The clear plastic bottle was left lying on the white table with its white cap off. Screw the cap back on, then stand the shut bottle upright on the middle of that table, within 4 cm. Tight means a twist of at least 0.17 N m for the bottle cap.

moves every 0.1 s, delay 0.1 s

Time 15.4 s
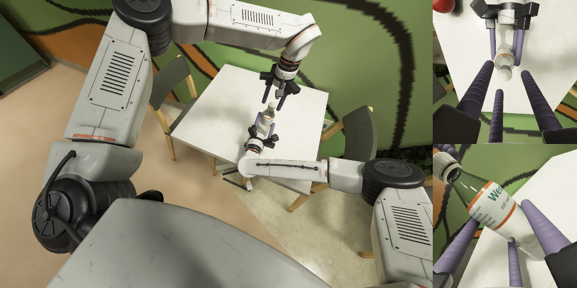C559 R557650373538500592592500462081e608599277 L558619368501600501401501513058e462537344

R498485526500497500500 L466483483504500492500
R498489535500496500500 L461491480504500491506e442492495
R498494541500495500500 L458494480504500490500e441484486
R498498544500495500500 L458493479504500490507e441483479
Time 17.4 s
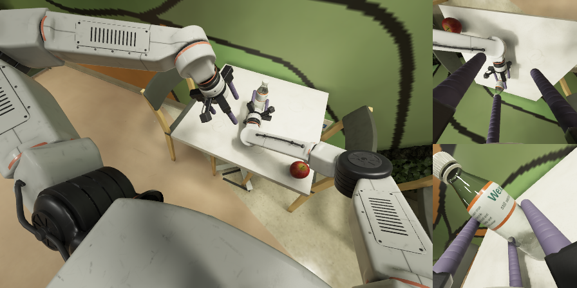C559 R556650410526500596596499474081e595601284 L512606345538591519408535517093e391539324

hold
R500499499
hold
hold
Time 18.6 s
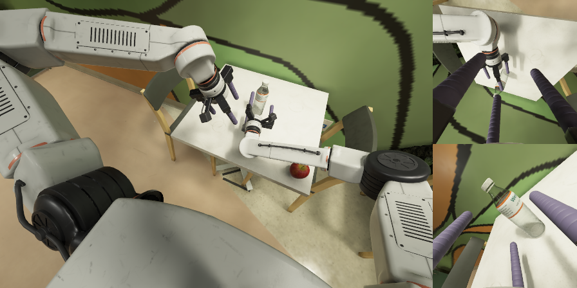C559 R550639389526500597597499474116e607595280 L512606345538591519408535517093e391539324

R496490485
R498495493
hold
hold
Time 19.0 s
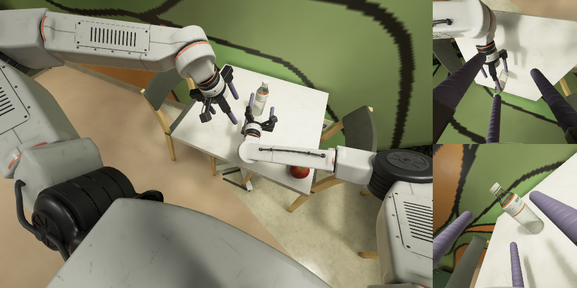C559 R549636383526500597597500474116e609592279 L512607346538591519408535517093e391539324

hold
hold
hold
hold
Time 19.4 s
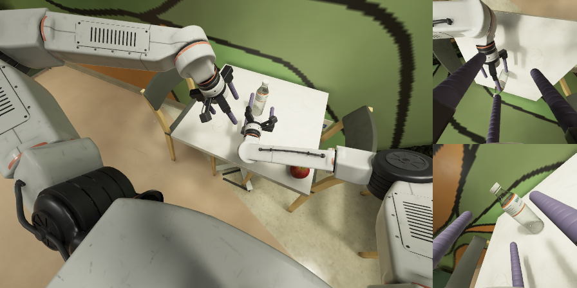C559 R549636383526500597597499474116e609592279 L512607345538591519408535517093e391539324

hold
hold
hold
hold
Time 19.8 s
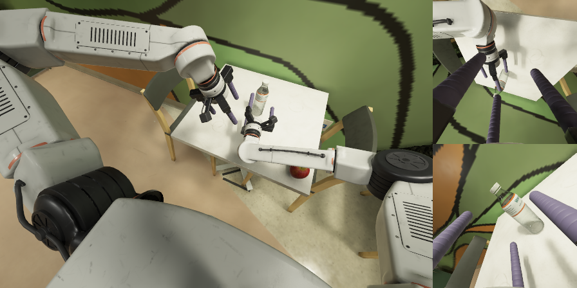C559 R549636383526500597597499474116e609592279 L512607345538591519408535517093e391539324

done
